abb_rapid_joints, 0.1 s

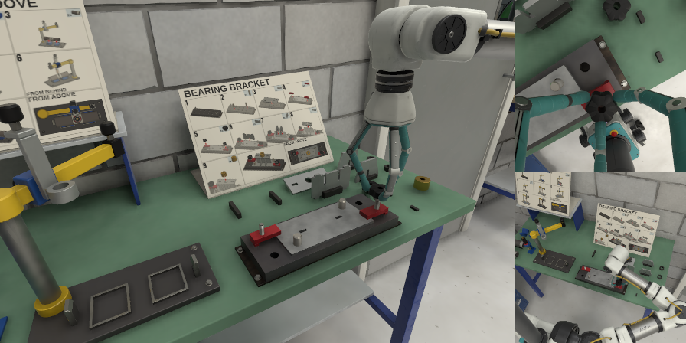R joints 91 56 -79 130 93 -98 -133, 482 -200 909, -1 -1 -100, -89 -46 2, 35, tips 0 -22 199, 21 13 199, -22 13 199. Torso joints 280. Base. Camera 142 244 1225, 80 -39 -46, -47 -88 -6
MoveAbsJ [91.1,56.0,-78.9,130.1,93.1,-98.4,-133.0], vmax, fine, tool0;
g_MoveTo 35.0;
Set_thumb [0.0,-21.6,199.1];
Set_index [20.7,13.2,199.2];
Set_middle [-22.0,13.1,199.4];
Set_torso [280.0];
Set_base [0.0,0.0,0.0];

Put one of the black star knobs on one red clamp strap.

MoveAbsJ [90.5,55.9,-79.3,130.2,92.2,-98.0,-133.0], vmax, fine, tool0;
g_MoveTo 20.2;
Set_thumb [0.0,-12.7,196.9];
Set_index [5.9,6.6,195.1];
Set_middle [-7.7,5.1,195.2];
Set_base [-0.2,0.0,0.0];
